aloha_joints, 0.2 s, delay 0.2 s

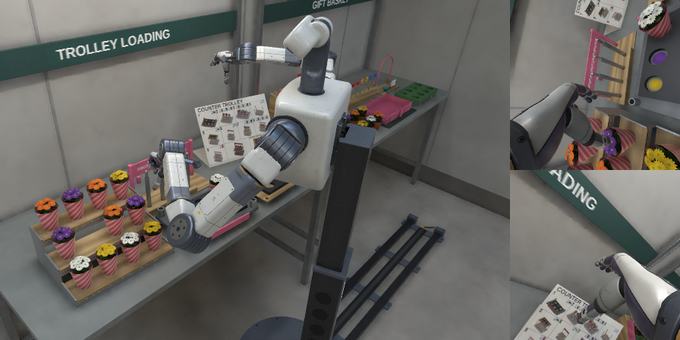R joints 88 82 -82 114 -145 69 -109, 579 -480 485, 37 -21 -90, 78 -45 43, 96, tips 15 -12 123, 21 106 124, 4 106 125, -13 107 122, -28 104 102. L joints 35 30 -45 111 33 -69 -18, 555 85 259, 38 19 -91, -46 89 0, 81, tips 15 2 124, 24 -95 125, 7 -95 125, -10 -41 66, -22 -39 60. Torso joints 932. Base. Camera -211 1174 1132, 29 -80 -53, -93 -37 6
[0.603, 0.522, -0.791, 1.929, 0.576, -1.207, -0.312, 0.85, 0.015, 0.002, 0.124, 0.024, -0.095, 0.125, 0.007, -0.095, 0.125, -0.010, -0.041, 0.066, -0.022, -0.039, 0.060, 1.543, 1.427, -1.432, 1.993, -2.527, 1.205, -1.905, 1.00, 0.015, -0.012, 0.123, 0.021, 0.106, 0.124, 0.004, 0.106, 0.125, -0.013, 0.107, 0.122, -0.028, 0.104, 0.102, 0.932, 0.000, 0.000, 0.000]

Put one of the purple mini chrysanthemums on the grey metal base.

[0.638, 0.676, -0.689, 1.809, 0.800, -1.105, -0.483, 0.85, 0.015, 0.002, 0.124, 0.024, -0.095, 0.125, 0.007, -0.095, 0.125, -0.010, -0.041, 0.065, -0.022, -0.039, 0.060, 1.543, 1.426, -1.432, 1.993, -2.527, 1.205, -1.905, 1.00, 0.015, -0.012, 0.123, 0.021, 0.106, 0.124, 0.004, 0.106, 0.125, -0.013, 0.107, 0.122, -0.028, 0.104, 0.102, 0.932, 0.000, 0.000, 0.000]
